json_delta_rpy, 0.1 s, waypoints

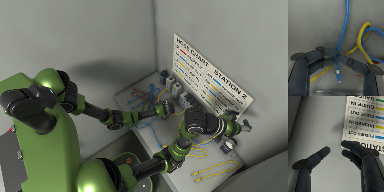R 645 -296 567, 82 0 -57, -15 97 -21, 24, tips 0 -21 145, 12 20 147, -12 20 147. L 547 111 25, 0 0 -100, 0 100 0, 0, tips 0 10 130, 12 -8 132, -12 -8 131. Base. Camera 212 -380 1277, 22 48 -85, 83 -54 -10

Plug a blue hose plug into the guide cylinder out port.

{"right": {"position": {"x": -0.7, "y": 0.0, "z": 0.6}, "rotation": {"roll": -0.1, "pitch": 0.5, "yaw": -0.1}, "grip": 0.18, "thumb": {"thumb_x": 0.0, "thumb_y": 1.0, "thumb_z": -0.1}, "index": {"index_x": 0.0, "index_y": -0.4, "index_z": -0.1}, "middle": {"middle_x": 0.0, "middle_y": 0.1, "middle_z": 0.0}}, "left": {"position": {"x": 8.1, "y": 12.6, "z": 5.0}, "thumb": {"thumb_x": 0.0, "thumb_y": -8.3, "thumb_z": -4.6}, "index": {"index_x": 0.0, "index_y": 6.0, "index_z": -3.4}, "middle": {"middle_x": 0.0, "middle_y": 5.8, "middle_z": -3.3}}, "base": {"forward": 0.0, "left": -0.3, "turn_left": 0.0}}
